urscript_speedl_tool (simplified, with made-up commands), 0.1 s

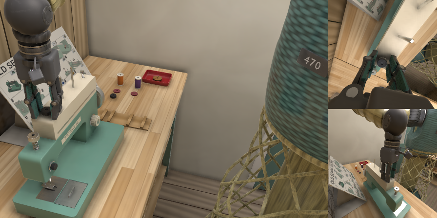R -251 426 572, 0 100 0, 100 0 2, 35. Base. Camera 694, 5 58 81, 100 -9 0

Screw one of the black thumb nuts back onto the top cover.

speedl(in_tool([-0.004, 0.001, 0.005, 0.00, -0.03, -1.89]), a=5)
rq_move(175)
set_base([0.000, 0.000, 0.00])
